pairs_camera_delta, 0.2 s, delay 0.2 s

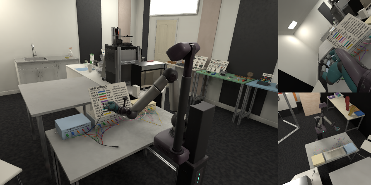R -260 95 1246, -100 5 -3, -5 -34 94, 1, tips 19 35 106, 20 56 108, 7 45 62, -10 43 56, -22 42 50. Base. Camera 901, 4 -94 -34

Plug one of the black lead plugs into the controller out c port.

position x=-8 y=-128 z=-41 rotation rx=-0.7 ry=-11.1 rz=+6.7 grip=-1 thumb thumb_x=+1 thumb_y=+11 thumb_z=-5 index index_x=+2 index_y=-11 index_z=-7 middle middle_x=+0 middle_y=+0 middle_z=+0 ring ring_x=+0 ring_y=+0 ring_z=+0 little little_x=+0 little_y=+0 little_z=+0 | base forward=+0 left=+0 turn_left=+0.0
